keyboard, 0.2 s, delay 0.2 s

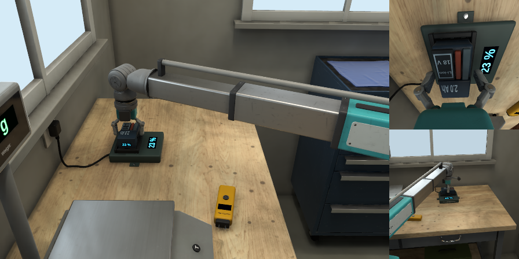R -204 567 927, 0 100 0, 100 0 1, 70. Camera 629, 1 51 86, 100 -1 0

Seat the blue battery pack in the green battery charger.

> a1 r20
